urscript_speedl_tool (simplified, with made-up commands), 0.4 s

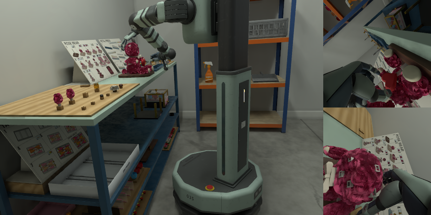R -232 60 1738, -9 98 18, -90 0 -44, 81, tips 13 -11 103, 18 86 105, 3 90 105, -11 90 102. L -96 142 1650, -95 19 23, -22 6 -97, 33, tips 16 -12 105, 18 -70 107, 4 -45 79, -10 -38 71. Base. Camera 1026, -2 28 96, 100 7 0

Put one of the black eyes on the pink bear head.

right: speedl(in_tool([0.000, 0.000, 0.000, 0.00, 0.00, 0.00]), a=5)
right: rq_move(0)
right: set_thumb([0.000, 0.000, 0.000])
right: set_index([0.000, 0.000, 0.000])
right: set_middle([0.000, 0.000, 0.000])
right: set_ring([0.000, 0.000, 0.000])
left: speedl(in_tool([0.013, -0.016, -0.002, 0.02, -0.11, 0.01]), a=5)
left: rq_move(153)
left: set_thumb([0.000, 0.000, 0.000])
left: set_index([0.001, 0.008, 0.001])
left: set_middle([0.000, -0.012, 0.012])
left: set_ring([0.000, -0.010, 0.012])
set_base([0.000, 0.000, 0.000])
